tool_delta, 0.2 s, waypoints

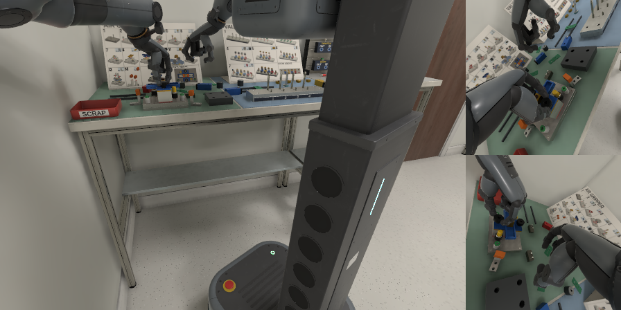R -120 117 917, -1 100 0, -92 -1 40, 21, tips 17 21 108, 26 72 109, 6 44 75, -13 40 67. L -233 160 806, 1 100 -1, -25 -1 -97, 8, tips 15 -30 123, 25 -65 125, 6 -44 67, -13 -41 59. Base. Camera 1104, 0 48 88, 100 -1 0

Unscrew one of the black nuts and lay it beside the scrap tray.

R500500500500500500499t500501500i500500500m500500500r500500500 L500501500501499473492t501498500i500502499m500500499r500499500 B500500500
